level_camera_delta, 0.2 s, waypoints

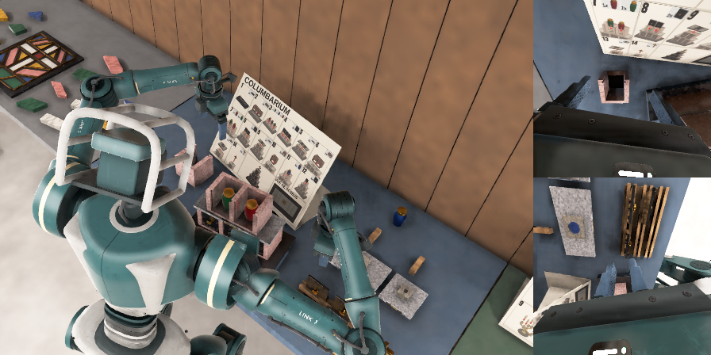R 192 1120 717, 0 100 1, -39 1 -92, 24. L -118 1117 1176, 0 100 1, 57 0 -82, 104. Base. Camera 1308, 3 75 66, 100 -4 0

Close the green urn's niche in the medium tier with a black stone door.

R517518469499514500500 L500499500 B500500500
